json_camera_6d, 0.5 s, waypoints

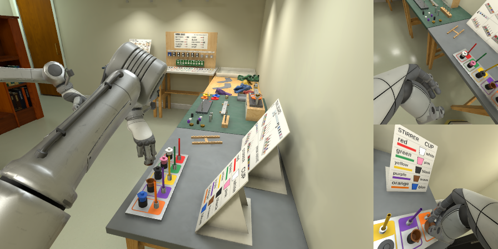R -140 124 768, -1 92 40, 49 35 -80, 3, tips 17 39 134, 27 60 136, 7 58 134, -11 47 60. L -429 -14 905, 27 92 -29, -43 -16 -89, 26, tips 15 -30 134, 25 -72 135, 7 -72 135, -11 -43 71. Base. Camera 579, 1 -92 -40
{"right": {"position": [-0.140, 0.124, 0.768], "rotation": [0.870, -0.188, 0.457, 0.494, 0.349, -0.796], "gripper": 0.003, "thumb": [0.017, 0.039, 0.134], "index": [0.027, 0.060, 0.136], "middle": [0.007, 0.058, 0.134], "ring": [-0.011, 0.047, 0.060]}, "left": {"position": [-0.429, -0.014, 0.905], "rotation": [0.865, -0.361, -0.348, -0.426, -0.162, -0.890], "gripper": 0.026, "thumb": [0.015, -0.030, 0.134], "index": [0.025, -0.072, 0.135], "middle": [0.007, -0.072, 0.135], "ring": [-0.011, -0.043, 0.071]}, "base": [0.000, 0.000, 0.000]}

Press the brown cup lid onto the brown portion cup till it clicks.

{"right": {"position": [-0.141, 0.186, 0.798], "rotation": [0.945, -0.121, 0.303, 0.326, 0.383, -0.864], "gripper": 0.000, "thumb": [0.017, 0.049, 0.131], "index": [0.023, 0.049, 0.132], "middle": [0.007, 0.057, 0.135], "ring": [-0.011, 0.046, 0.060]}, "left": {"position": [-0.429, -0.014, 0.905], "rotation": [0.865, -0.362, -0.348, -0.427, -0.163, -0.890], "gripper": 0.026, "thumb": [0.015, -0.030, 0.134], "index": [0.025, -0.072, 0.135], "middle": [0.007, -0.072, 0.135], "ring": [-0.011, -0.043, 0.071]}, "base": [0.000, 0.000, 0.000]}
